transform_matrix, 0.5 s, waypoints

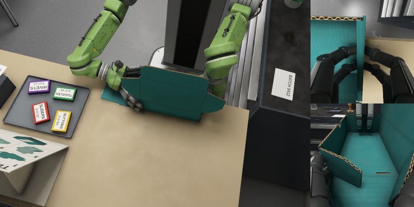R 493 -74 27, -3 96 -26, 100 4 4, 126, tips 18 -69 148, 18 87 138, -18 85 140, -18 -71 148. L 494 132 31, 1 0 -100, -4 100 0, 3, tips 18 7 143, 18 -12 142, -18 -12 142, -18 7 142. Base. Camera 965 71 841, -45 -11 -88, -27 96 2
right matrix: -0.052 0.998 -0.026 0.493 0.259 0.039 0.965 -0.074 0.964 0.044 -0.261 0.027; gripper: 0.126; thumb: 0.018 -0.069 0.148; index: 0.018 0.087 0.138; middle: -0.018 0.085 0.140; ring: -0.018 -0.071 0.148
left matrix: -0.999 -0.039 0.012 0.494 -0.039 0.999 -0.003 0.132 -0.012 -0.003 -1.000 0.031; gripper: 0.003; thumb: 0.018 0.007 0.143; index: 0.018 -0.012 0.142; middle: -0.018 -0.012 0.142; ring: -0.018 0.007 0.142
base: 0.000 0.000 0.000

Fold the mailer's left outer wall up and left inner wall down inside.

right matrix: -0.057 0.998 -0.023 0.495 0.261 0.038 0.965 -0.073 0.964 0.049 -0.262 0.026; gripper: 0.125; thumb: 0.018 -0.067 0.148; index: 0.018 0.081 0.142; middle: -0.018 0.076 0.145; ring: -0.018 -0.057 0.151
left matrix: -0.999 -0.042 0.002 0.493 -0.042 0.999 -0.002 0.130 -0.002 -0.002 -1.000 0.019; gripper: 0.010; thumb: 0.018 0.011 0.143; index: 0.018 -0.016 0.142; middle: -0.018 -0.016 0.143; ring: -0.018 0.010 0.143
base: 0.000 0.000 -0.001
